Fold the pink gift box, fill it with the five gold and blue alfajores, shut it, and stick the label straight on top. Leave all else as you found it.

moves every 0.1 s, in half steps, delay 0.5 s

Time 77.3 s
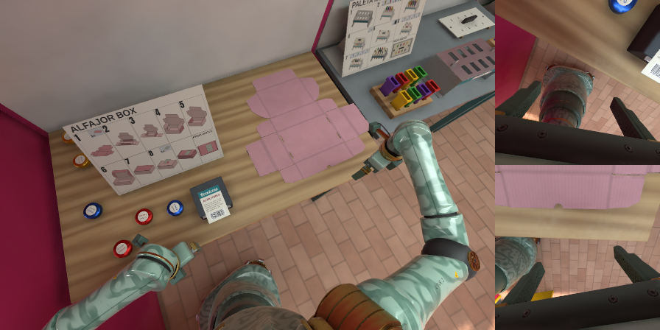C569 R613674314500600500578500562110e620626243 L463672240500600500578500562110e408633195

hold
R500492500e504484499 L501492499e486454508
R501478499e511458498 L501478499e472382517
R501462499e513440496 L499460499e477338516
R500454497e511436498 L497452500e491336511
R499454499e508442500 L499452499e504356507
R500464500e506452500 L500464500e511384503
R499482501e503468500 L499482501e511414503
R500494500 Le510452505
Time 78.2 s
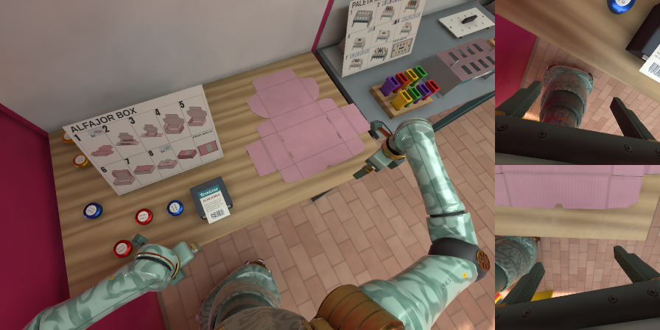C569 R614671314501600500578500562110e621622242 L463669240499600500578500562110e405621197

hold
hold
hold
hold
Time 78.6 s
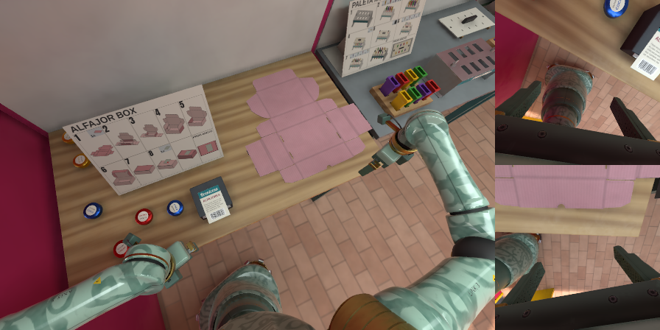C569 R613662314500600500578500562110e623610242 L463660240500600500578500562110e405590199

L503498503501502499500
L512494513506512495500
L524488529513524491500e494530497
L533478548523536487500e495552494
L534468566535546484500e493568490
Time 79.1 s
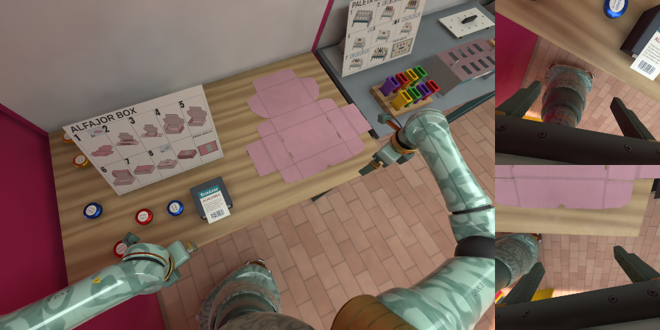C569 R613662314500600500578500562110e623608243 L462661240500600500578500562110e406584199

L525458580544550486500e492578483
L505450591550548492500e495592477
L475446597554542499500e500598470
L441454587552532506500e502598460
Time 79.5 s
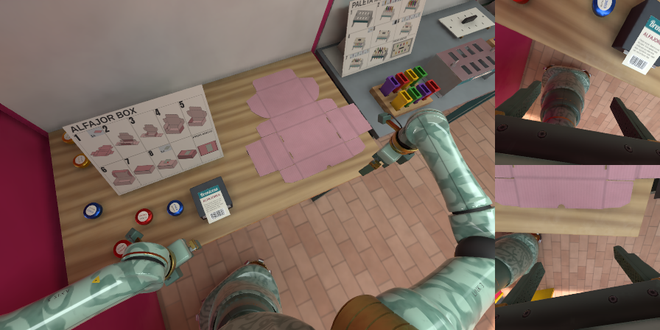C569 R613662314500600500578500562110e623608242 L465659243504600505583494555110e406587199

L409466576549522515500e505596455
L387482558542512521500e508588452
L378498536532504525500e510576452
L386508518522500526500e510562458
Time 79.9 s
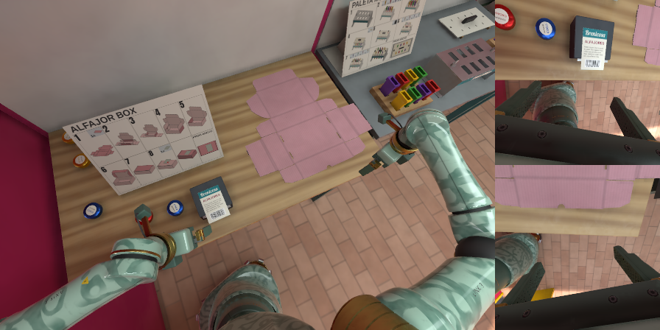C569 R614662314500600500578500562110e623608242 L470650260519594530595475517110e405603196

L406514505513498523500e510546466
L435512500506498516500e508530476
L469506499502498509500e505514490
L492502500
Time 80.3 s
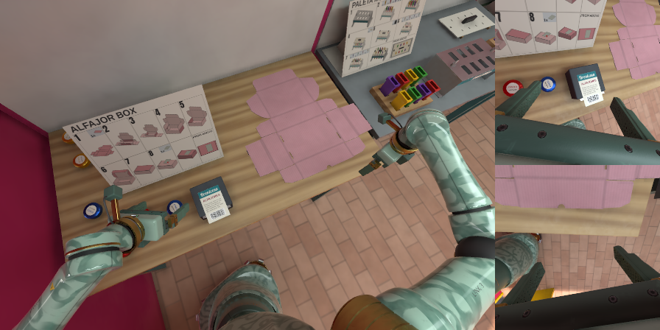C569 R613662314500600500578500562110e623608242 L453643276519581556598482491110e406623188

hold
L500498500
hold
R497500500
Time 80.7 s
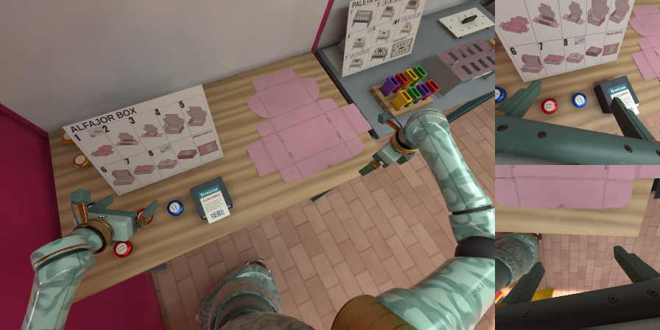C569 R613662314500600500578500562110e623608242 L433645279508577564599498490110e408633181

R486506499500504503500
R467514500501510507500
R443522501501516510500e493520501
R419528498501522516500e488530505
R394532497499528523500e486534505
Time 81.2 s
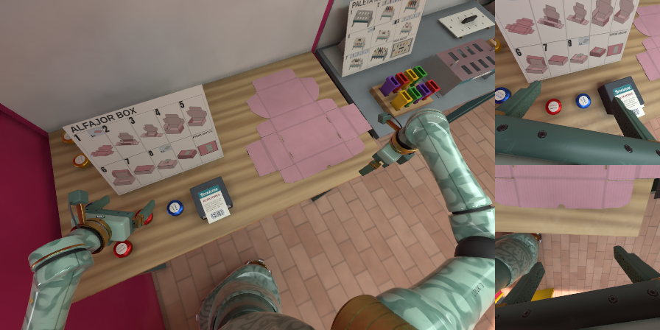C569 R613662314500600500578500562110e623608242 L432646279506577564600500491110e408633180

R370534492498532527500e483536508
R346530484493536531500e478540512
R323524473487538536500e471546516
R305512463481540539500e467548520
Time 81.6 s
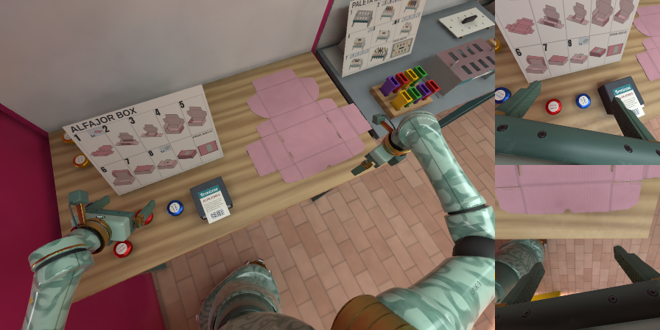C569 R607665314496600500582503557110e623610243 L432645279506577564600500491110e408633180

R293498446477540540500e461548523
R288484429470538541500e455550525
R290466414462532541500e451546529
R302456400459526535500e445544532
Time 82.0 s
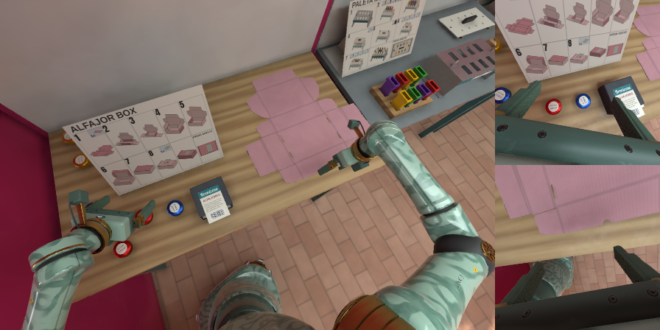C569 R580673313479598500591520536110e619617245 L432646279506577564600500491110e408633181

R335474401477514519500e440548523
R368492413500504506500e434552517
R381490422513500505500e431550517
R387476425517500509500e430540518
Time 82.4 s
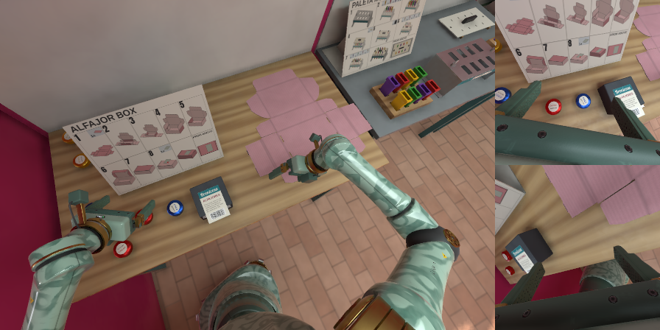C569 R536673302452588495588548503110e611627251 L432645279506577564600500491110e408633181

R395462428518500513500e431530520
R406452431516498518500e434522520
R421448435515498519500e440518520
R434448441512500519500e447510516
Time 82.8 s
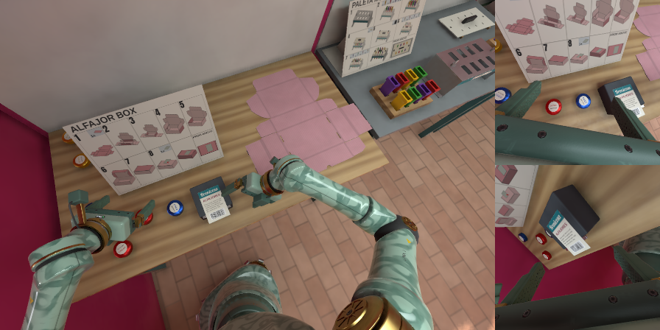C569 R500669282440579488580558484110e598637257 L432646279506577564600500491110e408633180

R448452450509500519500e456506514
R463460460506498516500e467502511
R476472471504498510500e477502508
R488482484503498506500e487500504
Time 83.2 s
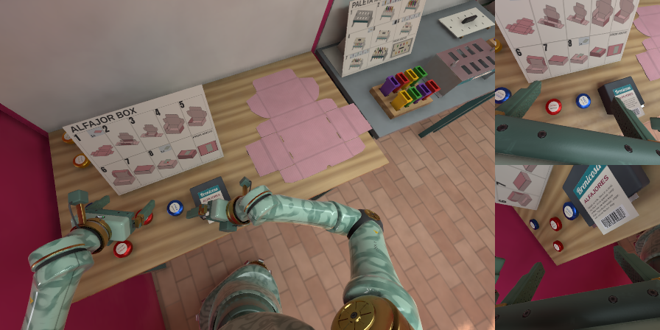C569 R478662267434575497575566492110e583644262 L432646279506577564600500491110e408633180

R496492493e496500501
hold
hold
hold
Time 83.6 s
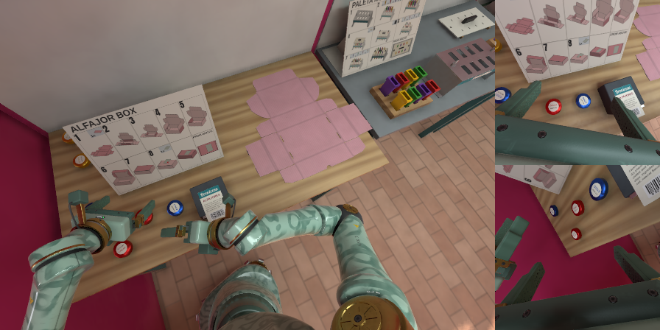C569 R466652256425566502566575498110e573645265 L432646279506577564600500491110e408633181

B500499500
B499495499
B498491497
B497486495
B496482494
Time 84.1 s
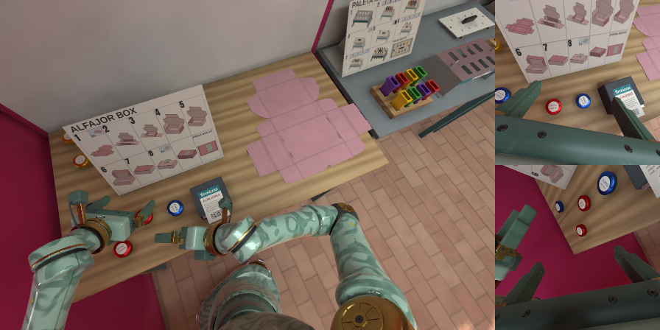C569 R465650254423564502564577499110e571645265 L432646279506577564600500491110e408633180

B495478493
B494473491
B493469490
B493465489
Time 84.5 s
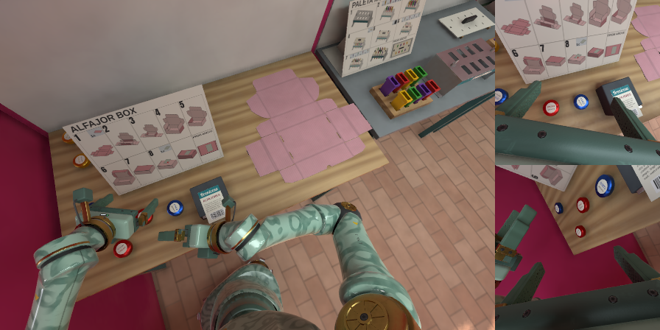C569 R467650256423564502564577499110e573645266 L435646280506576564599500490110e410633182

B492461488
B491459487
B490456486
B490454485
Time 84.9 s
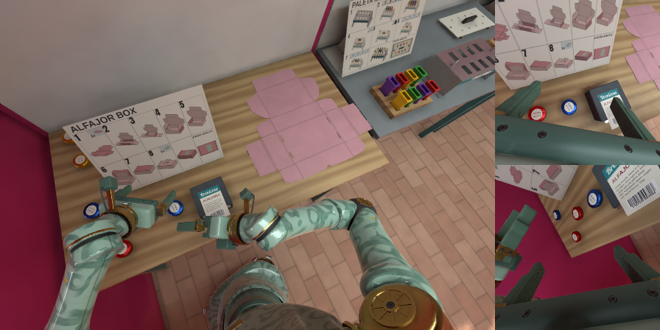C569 R479650261423564504564577497110e584645269 L447646287508576564599500488110e419633188

B489452484
B489450484
B489448484
B489448483
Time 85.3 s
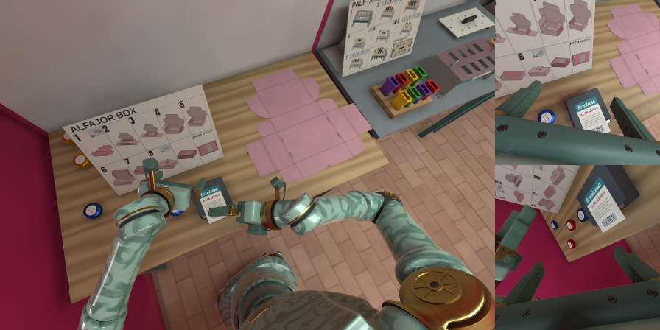C569 R498650270424564507564577495110e603645274 L467646297510577564599500484110e435633199

B488448483
B488447483
B489448483
B489448484
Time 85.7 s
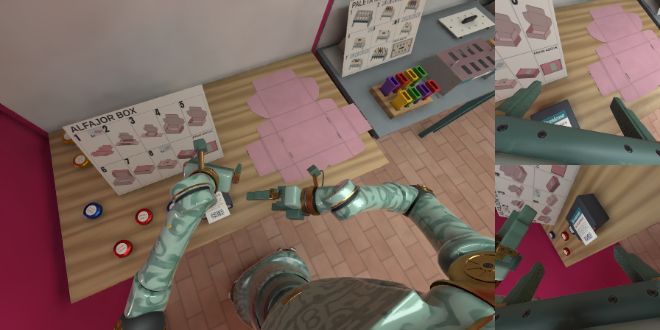C569 R522650280424564510564577492110e626645278 L493646308513576563598500479110e455633211

B489450484
B489452484
B490454485
B490455486
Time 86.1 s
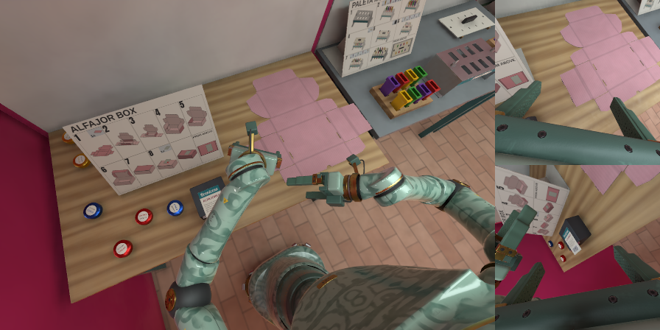C569 R549650289425564514563577488110e653645282 L521645319516577562597500474110e478633224

B491459487
B492463488
B493466489
B493469490
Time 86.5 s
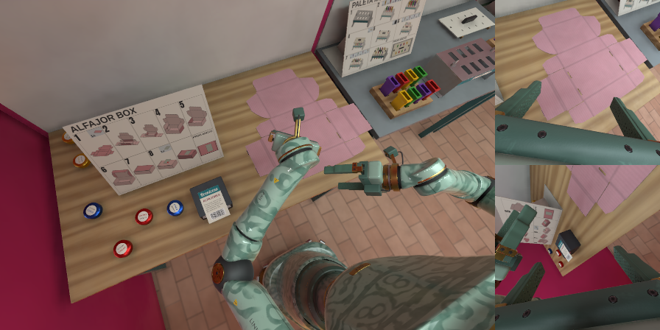C569 R575650297425564518562577485110e678645285 L548646328519577561595500470110e501633236

B494473492
B495477493
B496482494
B497486496
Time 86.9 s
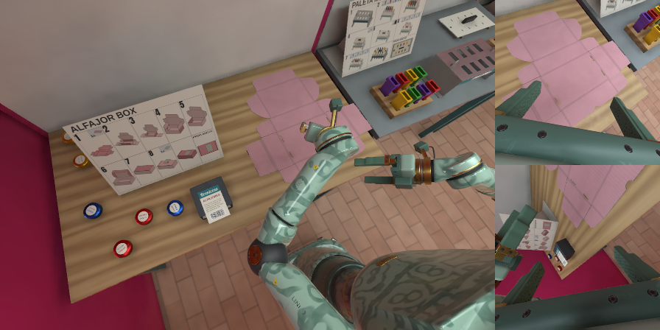C569 R595650302426564521562577483110e699645286 L570646334522577561594500466110e520633244

B498491497
B499496498
hold
hold
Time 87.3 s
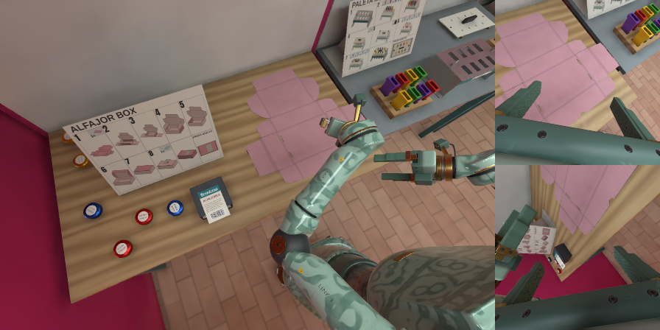C569 R609650305427564522561577482110e713645287 L584645337523577560593500464110e533633249

R498540491500500500473 L490540512500500500485
R496580484500500500460 L481582526500500500470
R494598481500500500462 L475600532
R494598481500500500460 L472598531501498499485
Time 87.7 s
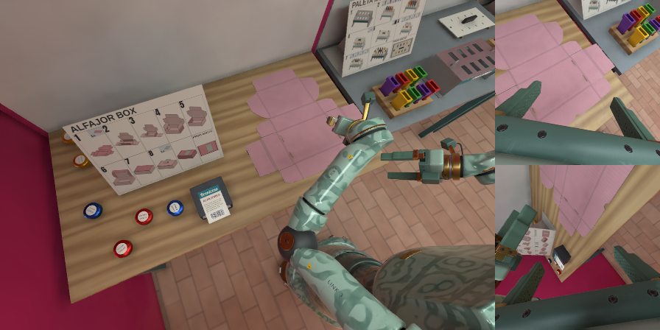C569 R613650306427564523561577481110e718645287 L589645338524577560593500463110e538633251

R496598481500498500473 L475600532
R498600480500498500471 L476600533500498500485
R498600480 L476600536
R496590481 L476592533
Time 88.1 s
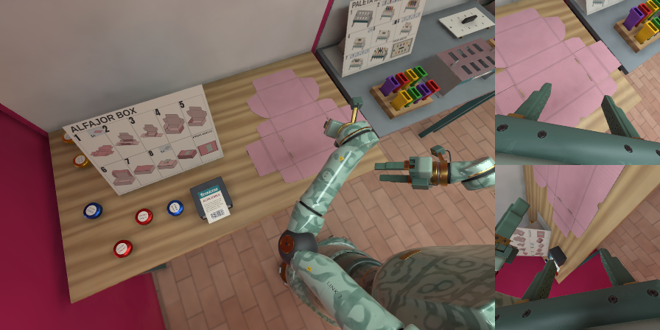C569 R612661304427564523561577481057e719648281 L586657342524577560593500463080e539636249

R499558487 L485558519
R500520494
L499502499
L499500499501500501500
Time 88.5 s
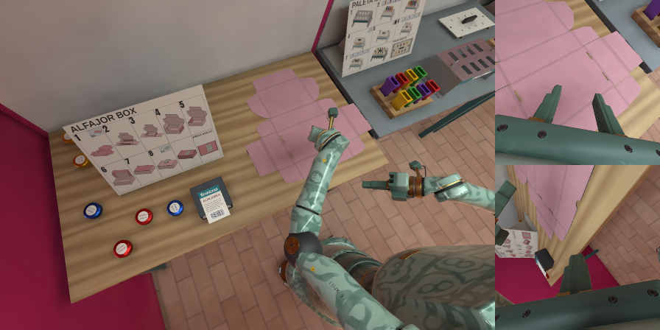C569 R611682300427564522562577482000e721653270 L580678350524577560593499464050e543640248

hold
R500500500 L499506499
R499500499 L499536499
R497500497 L500566500
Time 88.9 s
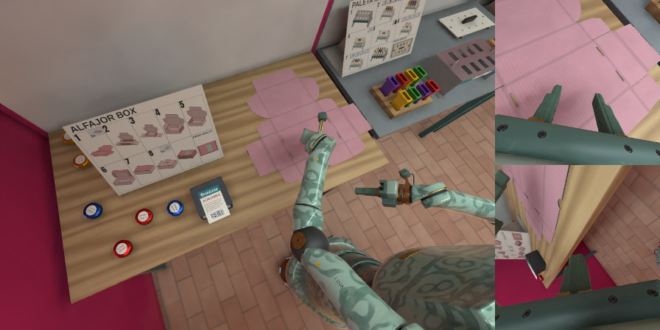C569 R610692298427564522562577482000e720655265 L578688353524577560593499464050e548640250

L499566501
L497548500
L497530497
L498520491
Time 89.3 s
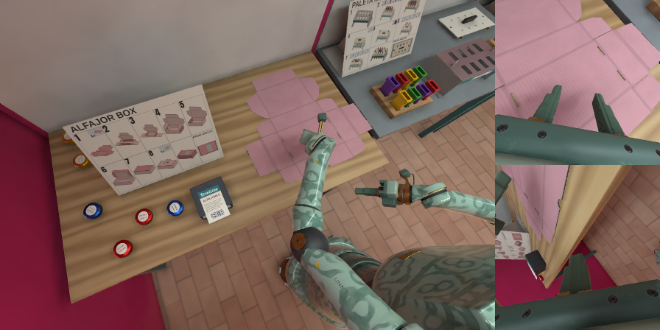C569 R610692298427564522562577482000e720655265 L577689353523576560593500464050e548640250

L494510473
L489506453
R499500499 L484506441
L481506438
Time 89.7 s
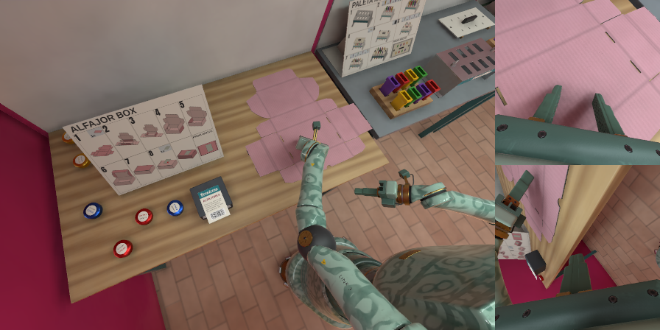C569 R610692298427564522562577482000e720655265 L577702353523576560593500464050e552642251

L481506438
L481508438
L483508440
L481508438
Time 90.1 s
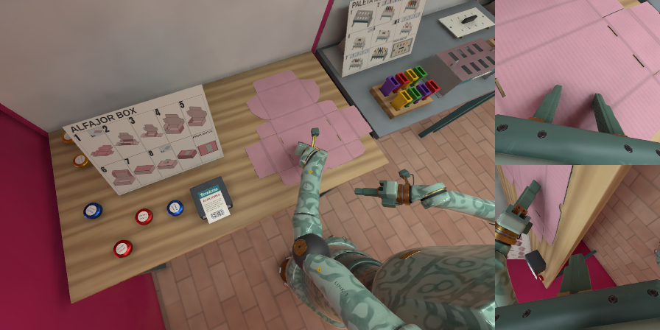C569 R610692298427564522562577482000e720655265 L576704347523576561593500464050e549645246

L480508437
L481508438
L481506438
L481506436
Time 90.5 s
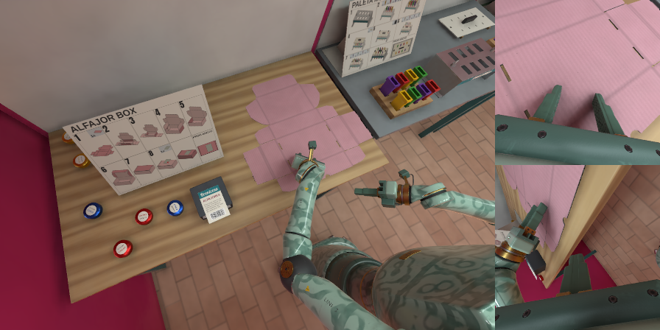C569 R610693298427564522562577482000e720655265 L572704335523576561593500464050e541649233

L483506437
L481508438
L481510438
L483510440
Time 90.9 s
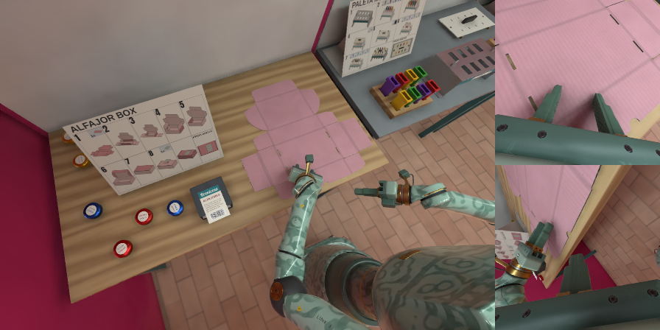C569 R610693298427564522562577482000e720655265 L568704322524575562593500464050e535651221

L489512459
hold
L498512491
hold
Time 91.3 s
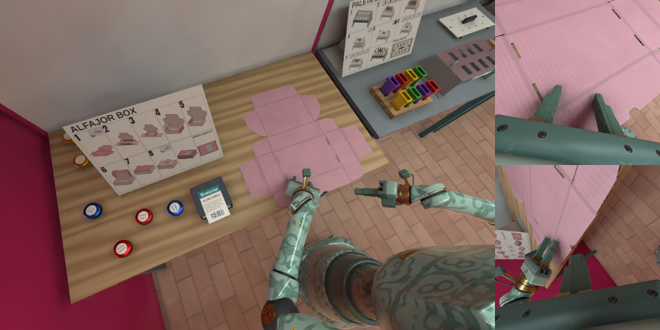C569 R610692298427564522562577482000e720655265 L565704310523576561593500464050e529651210

L497508494496502501500
R506500500 L499494496488512508500
R511500503 L499480499484522515503
R510500502 L499474514482526516503
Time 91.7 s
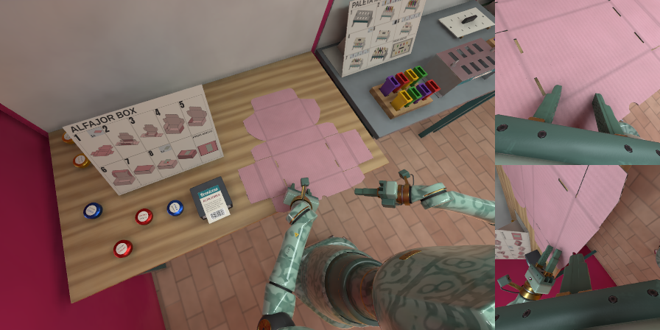C569 R610692298427564522562577482000e720655265 L563704304523575562593500464050e526649203

L500482524481528518492
L500490533481528518500
L499496537482528519497
L497500538484526518500
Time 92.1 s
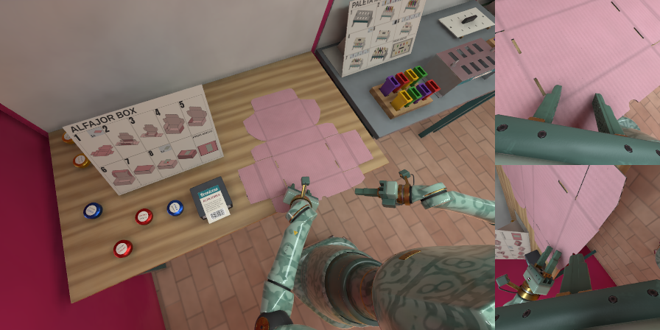C569 R611693298427564522562577482000e720655265 L563703303524579557591501459051e525648204

R500498500 L497500538482526516497
L498500540482528516500
L498500540484528518497
L496500539484526518500
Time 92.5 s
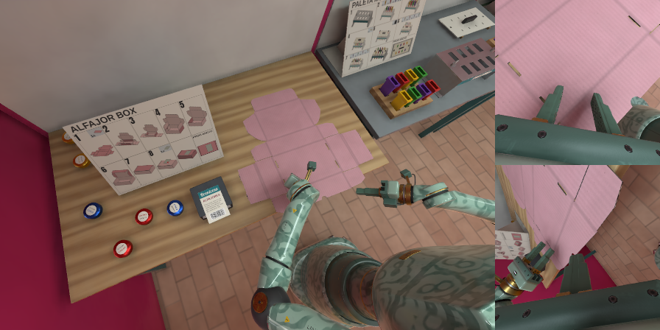C569 R612693298427564522562577482000e721655265 L563700309523588541580506441042e523643217

L496500539484526518497
L496498539484526518500
L497498538484526518497
L497496538484526518500
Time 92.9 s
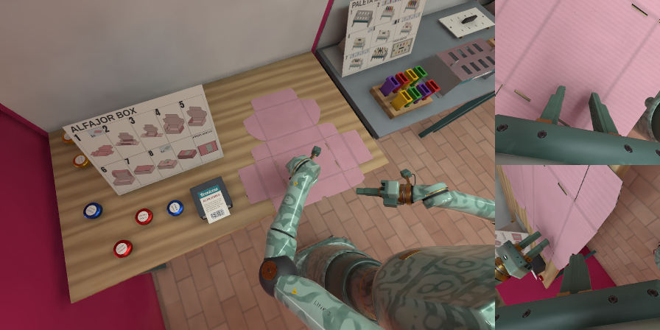C569 R612692298427564522562577482000e721655265 L562700318519595525565507425036e528639234

L497498535487524518500
L498498521491516511500
L498498507497506506500
hold
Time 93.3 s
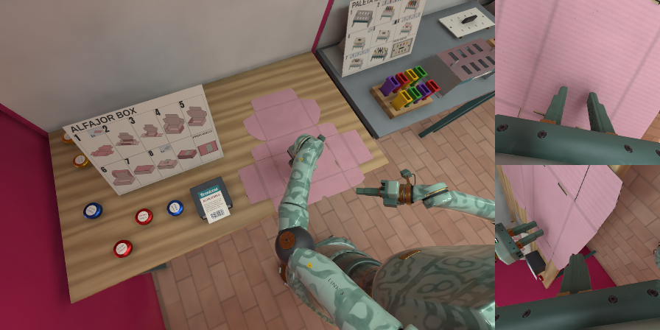C569 R612692298427564522562577482000e721655265 L561700326510599510548504413030e537634249

hold
R503528494e501500499 L500518497
R505554490 L500534497
R503558489 L500530497
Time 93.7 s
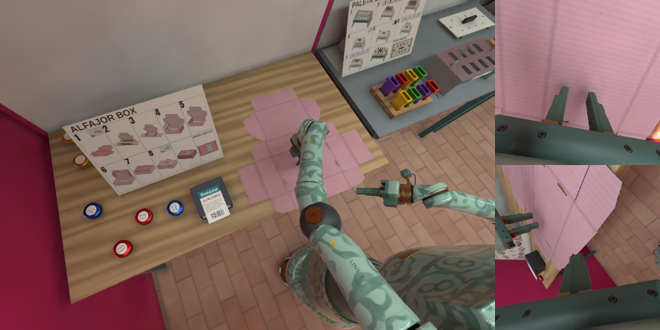C569 R612692298427564522562577482000e721655265 L561700332501600499535499406030e551627262

R499552493 L500516497
R496544504 L499512499
R492536515 L499514499
R493524522
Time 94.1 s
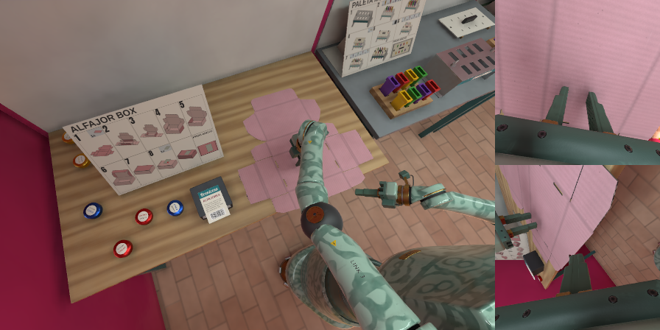C569 R612697297427564522562576482000e722655265 L561703332500600500535500406030e552627262

R492512521
R491504519
R492500518
R497490511
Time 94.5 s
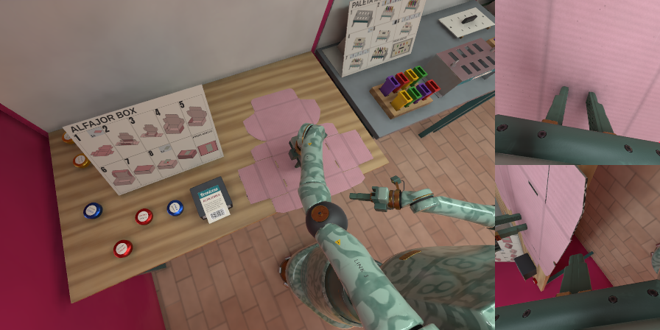C569 R612707297427564522562577482000e720656263 L561705332500600500535500406030e555627263

R497476506
R494466508
R488464511
R475464517500498500500
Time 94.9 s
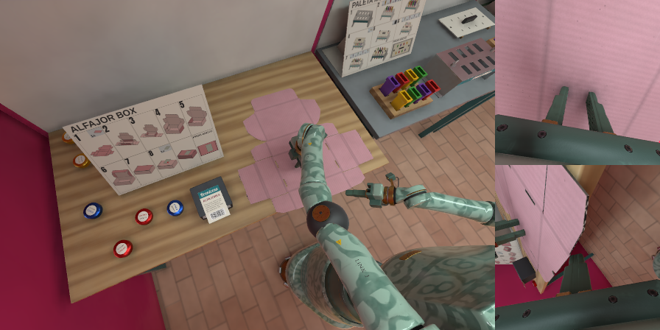C569 R610710301427564522561577482000e717657266 L561705332500600500535500406030e555627263

R461466523500496500500
R452464522500492497500
R453466517499492493500e459494546
R451466515498492491500e453492549
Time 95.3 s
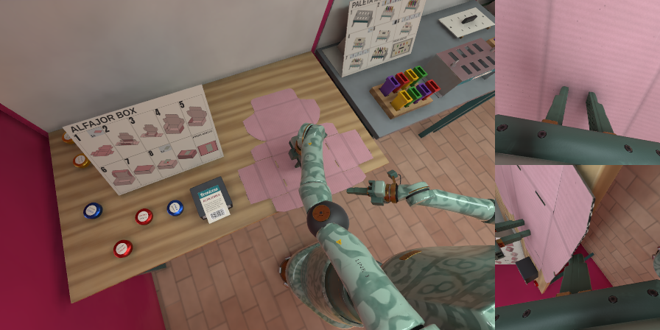C569 R610705302427565522562576481000e717656267 L561705332500600500535500406030e555627263

R451470518496490490500e449492547
R454474524498490489500 L503514494
R455478528498490489500
R460486534496490487500
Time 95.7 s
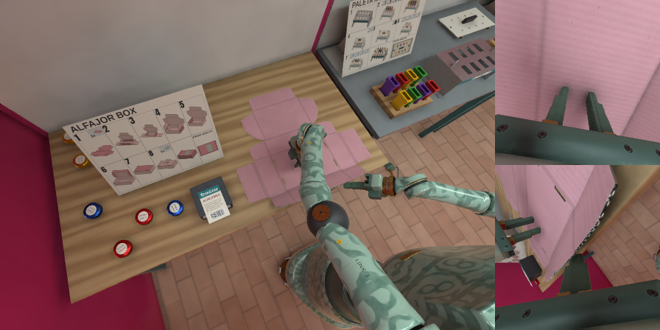C569 R603699306428567519565575483000e713656273 L560705332500600500535500406029e555627263

R466492543498488486500
R473500547498488483500
R475508547498488483500
R480516543499490484500
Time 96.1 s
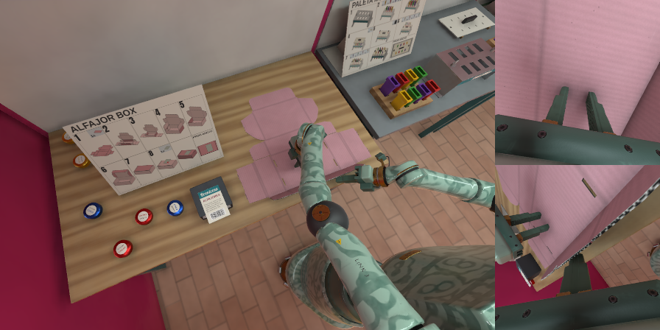C569 R594693310433573513571569486000e702654282 L560705332500600500535500406029e555627263

R484524539501490486500
R492530532502494490500
R495530524500498494500
R495536521500500494500
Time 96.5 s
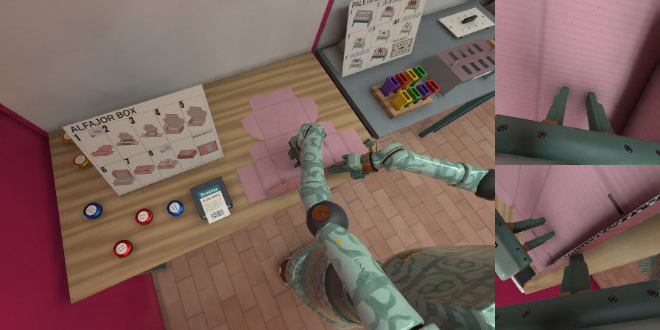C569 R588693318441581506580559491000e691649292 L560705332500600500535500406029e555627263

R496542522502500493500
R496538520
hold
hold
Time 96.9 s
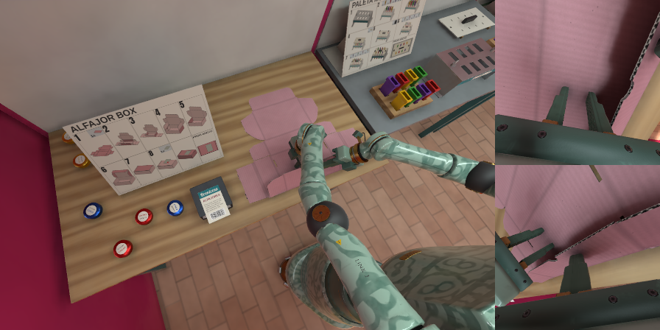C569 R585697324448585502585553496000e681645297 L560705332500600500535500406028e555627263

hold
hold
hold
R500526511
